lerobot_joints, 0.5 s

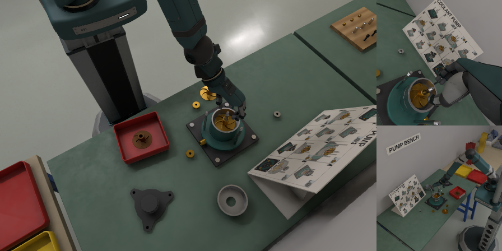R joints -27 41 110 -8 0, 560 267 174, 0 0 -100, 89 45 0, 40, tips 15 20 124, 21 75 125, 4 74 125. Torso joints 810. Base. Camera 841 -34 837, -39 22 -89, 48 88 0
{"j1.pos": -26.6, "j2.pos": 40.9, "j3.pos": 110.4, "j4.pos": -8.4, "j5.pos": 0.0, "grip.pos": 41, "thumb_x.pos": 14.7, "thumb_y.pos": 19.7, "thumb_z.pos": 124.4, "index_x.pos": 20.6, "index_y.pos": 74.7, "index_z.pos": 125.4, "middle_x.pos": 4.2, "middle_y.pos": 74.1, "middle_z.pos": 125.3, "t1.pos": 809.8, "forward.pos": 0.0, "left.pos": 0.0, "turn_left.pos": 0.0}

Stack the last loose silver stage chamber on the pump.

{"j1.pos": -26.5, "j2.pos": 40.3, "j3.pos": 110.3, "j4.pos": -7.5, "j5.pos": -0.1, "grip.pos": 48, "thumb_x.pos": 14.7, "thumb_y.pos": 13.7, "thumb_z.pos": 124.4, "index_x.pos": 20.6, "index_y.pos": 79.6, "index_z.pos": 125.4, "middle_x.pos": 4.4, "middle_y.pos": 80.2, "middle_z.pos": 125.3, "t1.pos": 809.8, "forward.pos": 0.0, "left.pos": 0.0, "turn_left.pos": 0.0}
